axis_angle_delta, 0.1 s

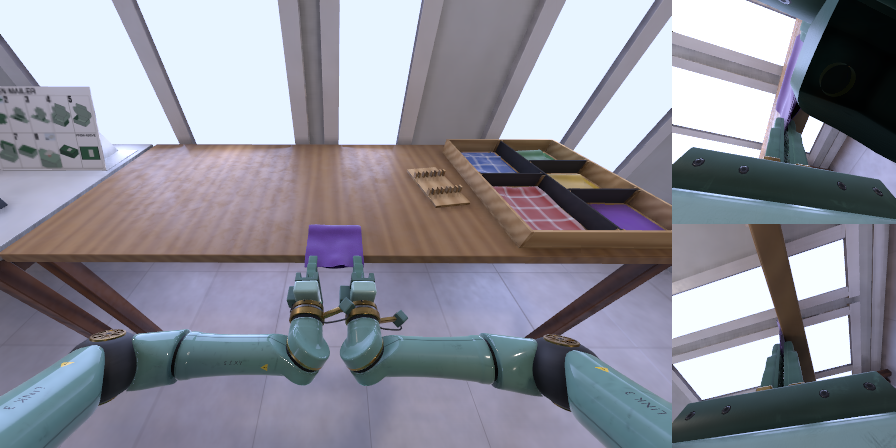R 571 -52 3, 100 1 -3, -3 5 -100, 3. L 572 57 3, 100 -1 -4, -4 -5 -100, 3. Base. Head 0 42. Camera 219 0 448, 74 0 -67, 0 -100 0

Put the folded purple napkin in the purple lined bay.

right position: 0.0 0.0 0.1; rotation: 0.00 1.00 0.00 0.5; gripper: 0.0
left position: -0.1 0.0 0.1; rotation: 0.40 -0.90 0.16 0.1; gripper: 0.0
base: 0.0 0.0 0.0
head: 0.1 0.0
